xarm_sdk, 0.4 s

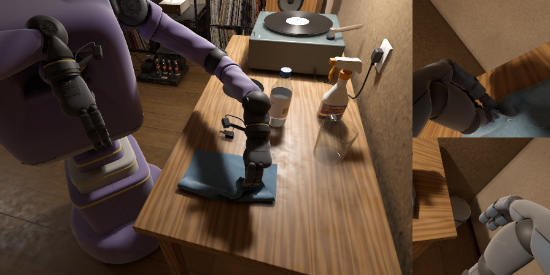R 409 59 220, 0 0 -100, 100 0 0, 83, tips 17 -11 104, 26 92 107, 7 92 107. L 600 349 46, 21 -23 -95, -88 39 -28, 0, tips 16 -30 106, 26 -41 107, 7 -41 107. Camera 883 89 566, -65 33 -69, 48 87 -4
right.set_servo_cartesian([408.9, 59.4, 220.5, -179.9, 0.1, 90.0])
right.set_gripper_position(850)
right.move_thumb(16.7, -10.7, 104.2)
right.move_index(26.3, 91.7, 106.6)
right.move_middle(7.2, 91.7, 106.6)
left.set_servo_cartesian([600.1, 349.3, 46.3, -163.4, -6.8, -115.9])
left.set_gripper_position(0)
left.move_thumb(16.5, -30.3, 106.1)
left.move_index(26.3, -40.6, 106.8)
left.move_middle(7.2, -40.6, 106.8)

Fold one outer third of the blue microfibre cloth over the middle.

right.set_servo_cartesian([409.1, 59.3, 220.4, -179.9, 0.1, 90.0])
left.set_servo_cartesian([623.0, 337.6, 49.4, -162.2, -7.5, -116.0])
left.move_thumb(20.8, -61.7, 90.7)
left.move_index(26.3, -21.1, 93.5)
left.move_middle(7.2, -29.1, 100.5)
